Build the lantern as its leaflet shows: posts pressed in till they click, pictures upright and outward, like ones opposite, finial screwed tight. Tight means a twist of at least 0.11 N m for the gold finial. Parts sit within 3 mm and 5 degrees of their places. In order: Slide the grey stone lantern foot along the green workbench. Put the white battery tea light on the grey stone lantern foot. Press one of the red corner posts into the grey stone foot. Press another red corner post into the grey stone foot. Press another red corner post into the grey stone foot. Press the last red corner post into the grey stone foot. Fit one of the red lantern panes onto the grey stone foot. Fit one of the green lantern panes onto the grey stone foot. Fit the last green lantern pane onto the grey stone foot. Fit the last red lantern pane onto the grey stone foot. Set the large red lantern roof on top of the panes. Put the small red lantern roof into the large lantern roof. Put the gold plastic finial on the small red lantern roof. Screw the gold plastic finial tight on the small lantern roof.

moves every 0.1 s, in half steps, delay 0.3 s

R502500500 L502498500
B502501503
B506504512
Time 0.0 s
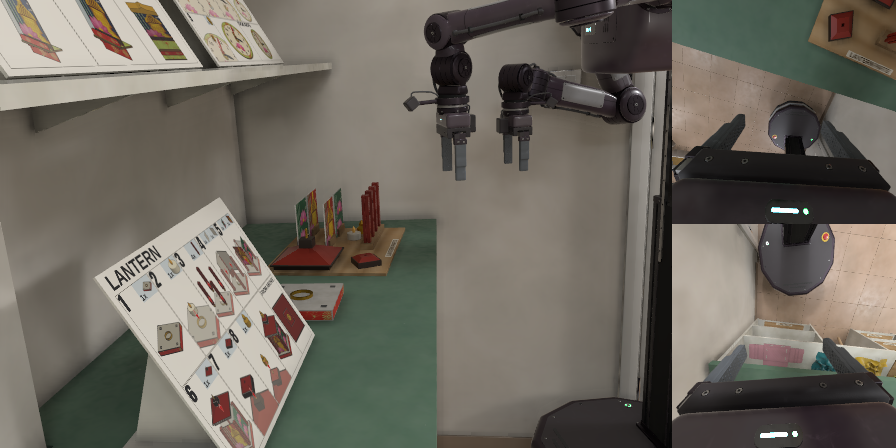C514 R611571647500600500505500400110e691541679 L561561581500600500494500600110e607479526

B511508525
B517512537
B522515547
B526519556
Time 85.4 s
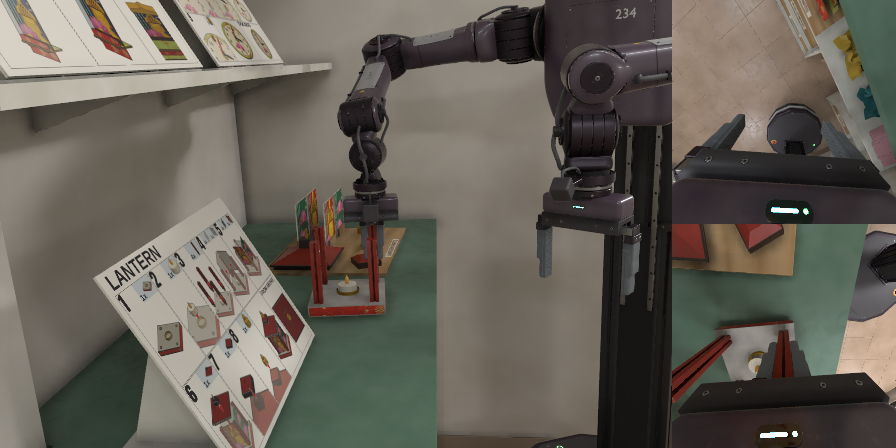C514 R516600568500600500600500493018e532499634 L586582465500600500431500572110e657500453

hold
hold
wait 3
R502492500
R502476498
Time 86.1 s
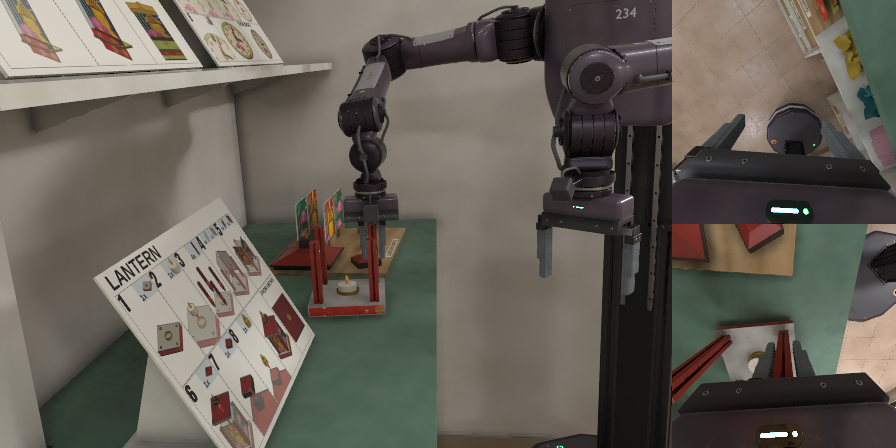C514 R516600569500600500600500494033e532499634 L587582465500600500431500572110e657501453

R502458498
R502446500
R503444506
R502454518500502500500
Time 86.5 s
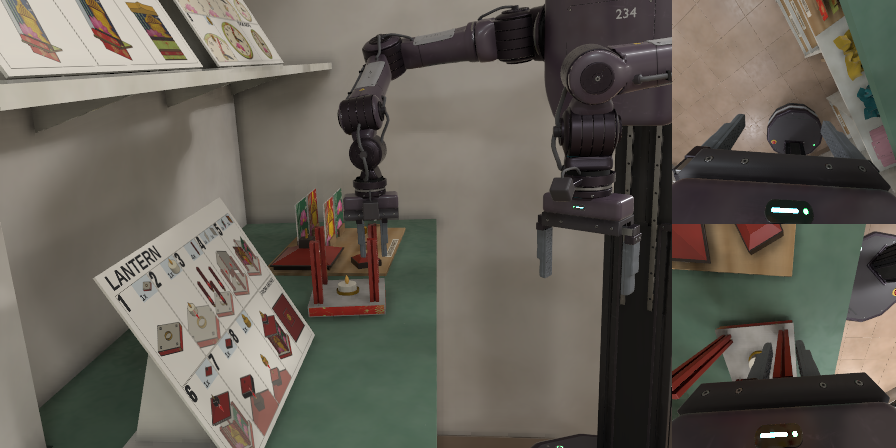C514 R516597568500600499600500494033e533498635 L586582465500600500431500572110e657501453

R503466541500504500500
R503474567500504500500
R504482589502504500500
R503496603500504500500
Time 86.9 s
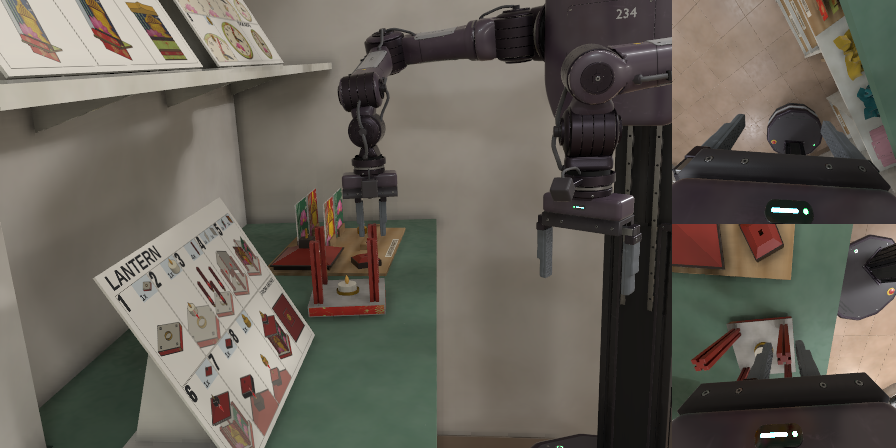C514 R516586571500600499600500493033e535495641 L587582465500600500431500572110e657501453

R500510607500504500493
R494522606500504500500
R484530603500504500500
R473536599502504500500
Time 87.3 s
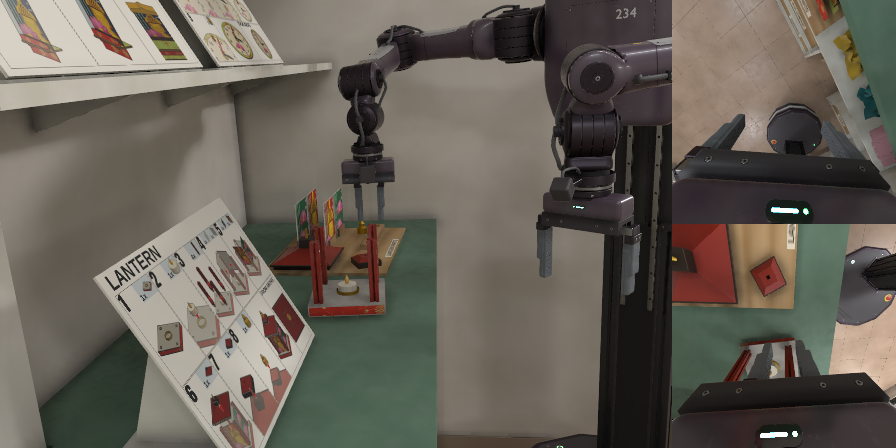C514 R516585594500600499599500489033e547493658 L587582465500600500431500572110e657501453

R462540592502504500500
R449544582500506500500
R438546573500506502500
R431542564500504502500
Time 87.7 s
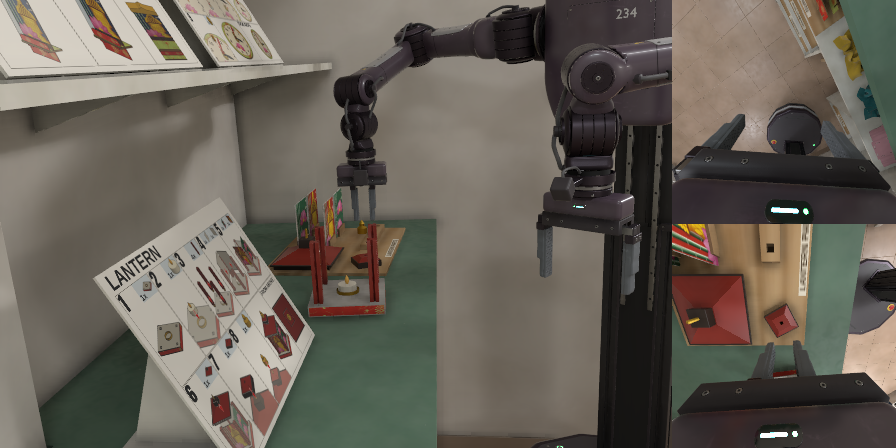C514 R511592614500600500599500486026e555492665 L587582465500600500431500572110e657501453

R430536553500504502500
R438526542500504502500
R453518532502504500500
R472510527502504500500
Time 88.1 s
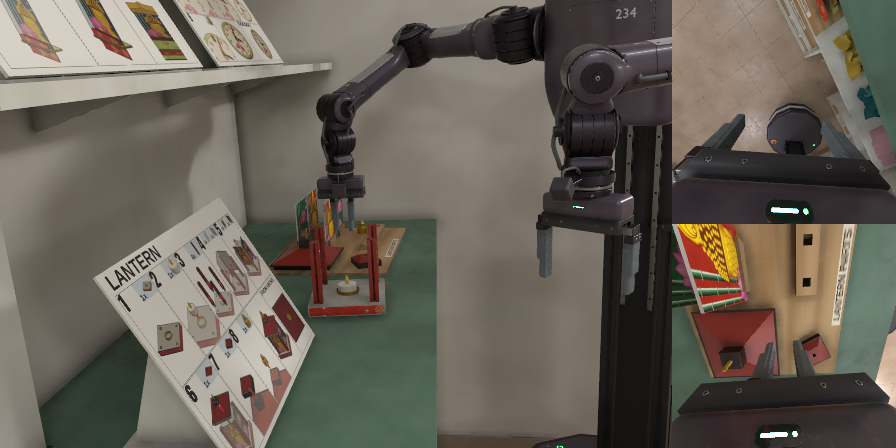C514 R495603631500600499598500482026e550493661 L586582465500600500431500572110e657501453

R489504525500504502500
R501498520
R504496515
hold
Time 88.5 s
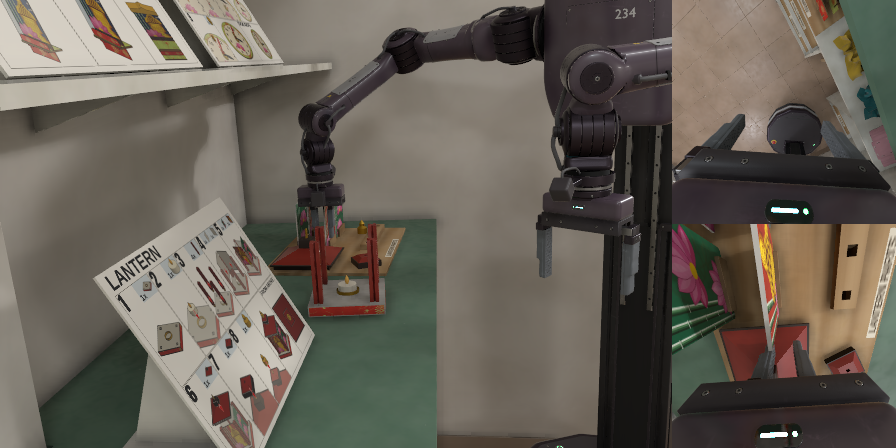C514 R487606636500600500598500480026e547495657 L586582465500600500431500572110e658501453

hold
hold
hold
R506498515
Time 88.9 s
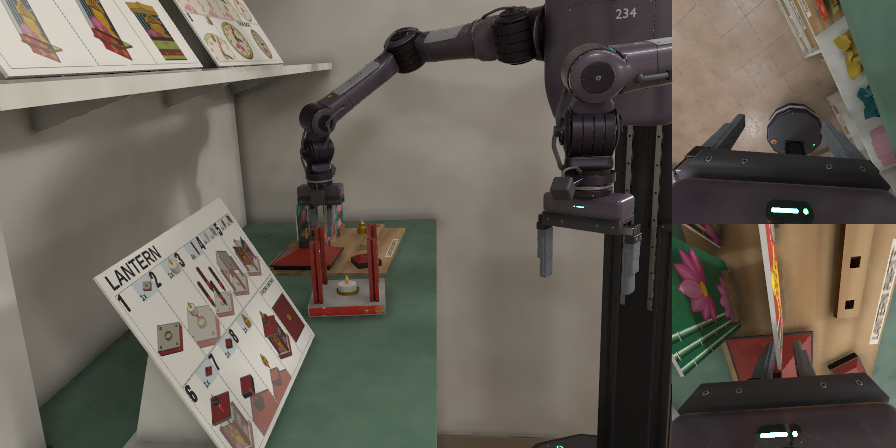C514 R487606639500600499598500479026e547495658 L587582465500600500431500572110e657501453

R510498534
R515498552
R518498563
R515498556
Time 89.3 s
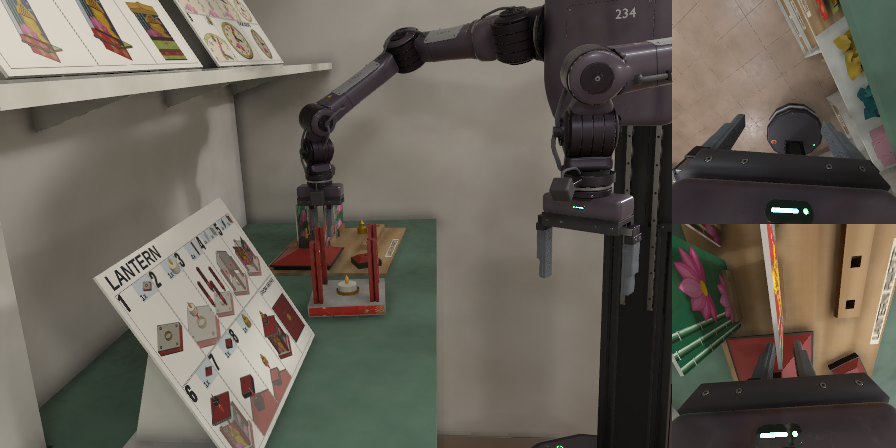C514 R488606642500600499598500479026e548494659 L586582465500600500431500572110e657501453

R510496544
R506496529
R504498517
R503498508
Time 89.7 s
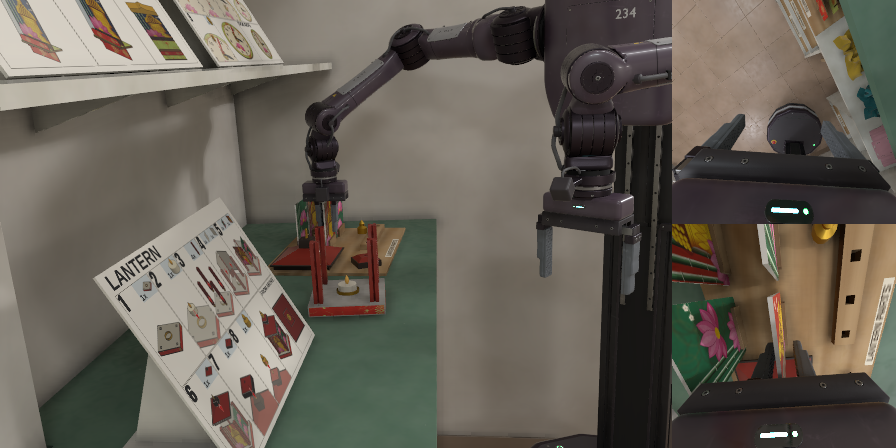C514 R490606653500600499598500479026e552493662 L587582465500600500431500572110e657501453

hold
hold
R504498499500500500474
hold
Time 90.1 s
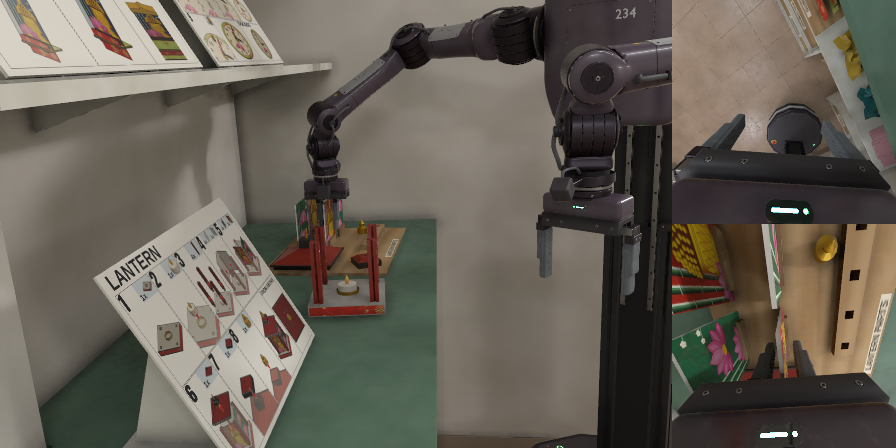C514 R491606657500600499598500479026e552493663 L586582465500600500431500572110e657501453

hold
hold
hold
hold
hold
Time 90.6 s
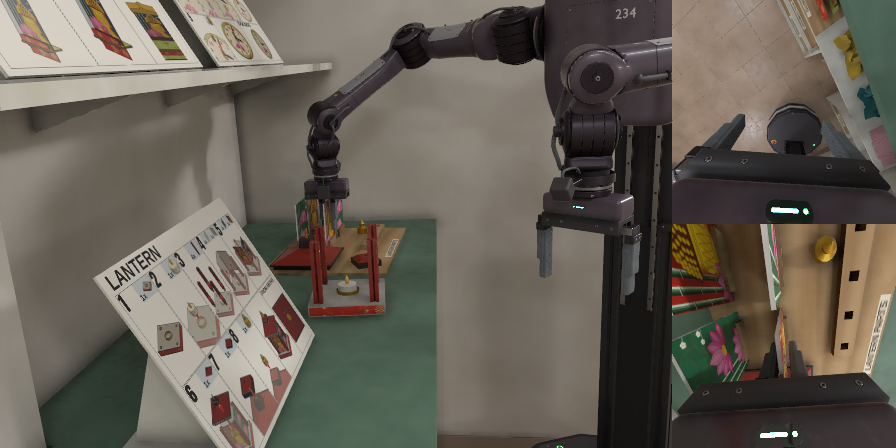C514 R491606657500600499598500479003e552493663 L587582465500600500431500572110e657501453

hold
R502480500
R502466500
R506462497
R511464489500498500500
R522466473
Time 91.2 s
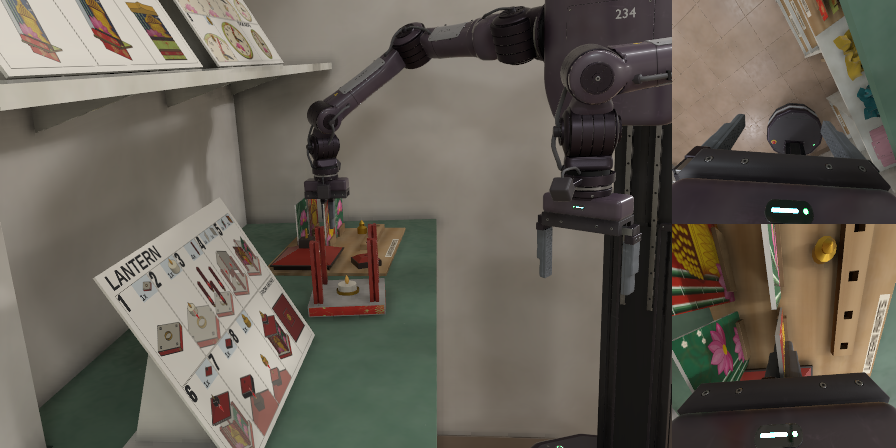C514 R491602657500600499598500479002e554492664 L586582465500600500431500572110e657501453

R529466451500496500500
R539462434
R549456422500496500500
R551454418e517502512
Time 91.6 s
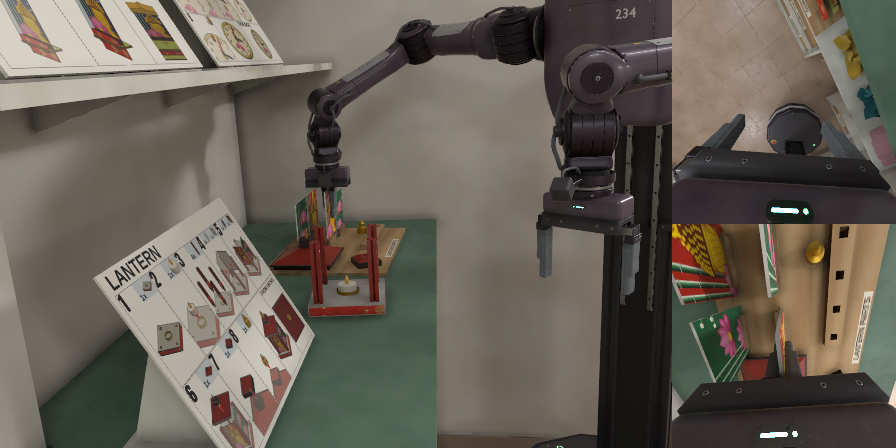C514 R494595651500600499598500481002e558489667 L587582465500600500431500572110e657501453

R551452416500498500500
R549452416500498500500
R549454418500496498500
R545450417
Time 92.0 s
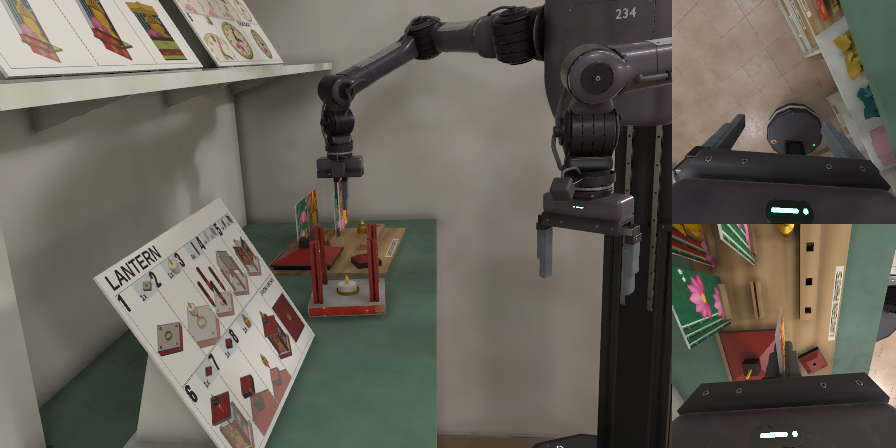C514 R505585633499600500599501483002e563489670 L587582465500600500431500572110e657501453

R541446421e478492485
R530452437500498500500e476488483
R520464456e478496485
R513468465498498500500e482498485
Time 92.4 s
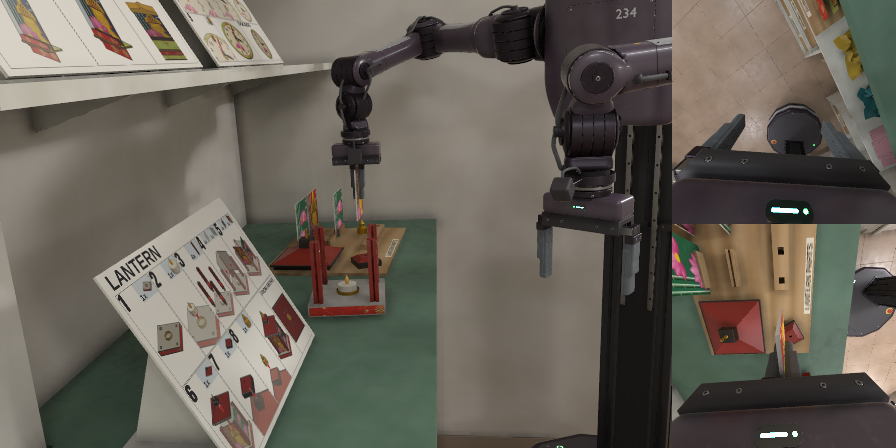C514 R513576617499600500599501485002e560488669 L586582465500600500431500572110e657500453

R510468467e480488481
R508470467e478480481
R504472468e475478475
R500474468500498500500e473480472
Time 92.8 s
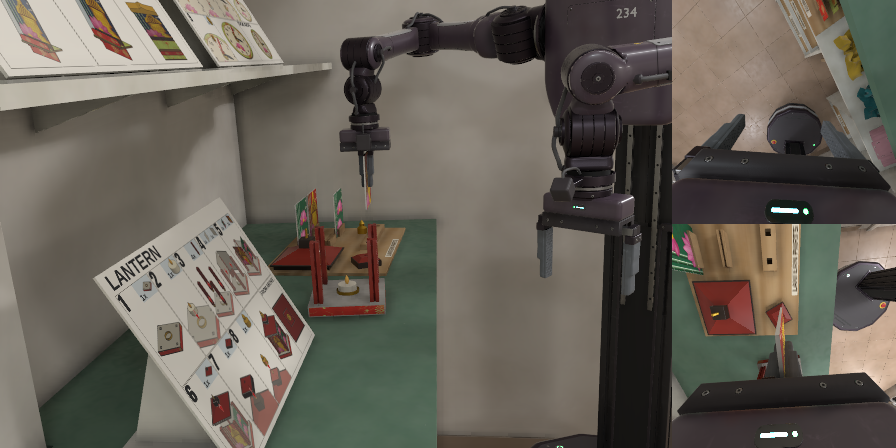C514 R516568607499600500599501486002e557486666 L587582465500600500431500572110e657501453

R498474469e475484475
R496476469500498500500e477488479
R498484469e475492475
R498490466498498500500e475498475
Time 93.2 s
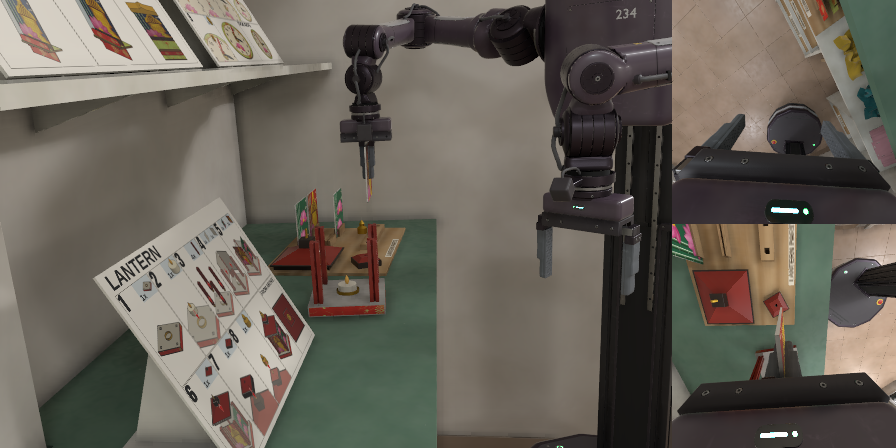C514 R516562599500600500599500487002e552480661 L587582465500600500431500572110e657501453

R498492466e478486471
R498494466e480464465
R500494458500498502500e480434449
R501498432500496502500e472418420
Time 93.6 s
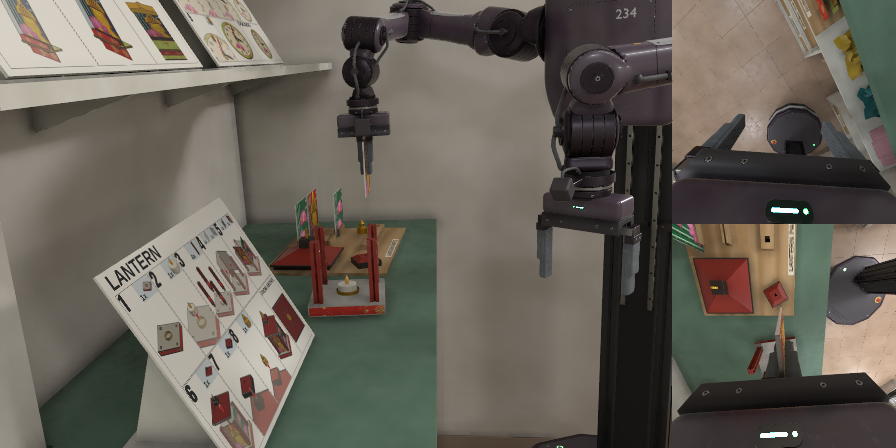C514 R515560592500600500599500488002e547477656 L587582465500600500431500572110e657501453

R504508408
R509516400498496500500
R510516407498496500500
R508516424498496500500
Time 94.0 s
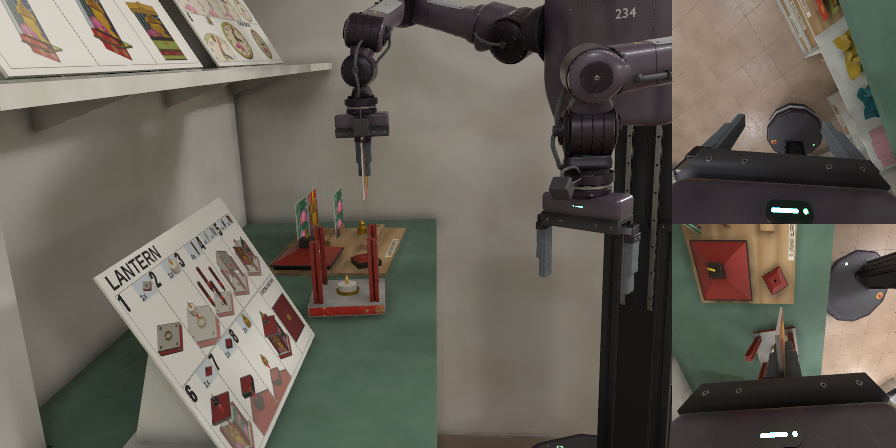C514 R514560580499600500599501489002e542463640 L587582465500600500431500572110e657501453

R506514442
R501510458498498502500
R500510470
R502510482500498500500
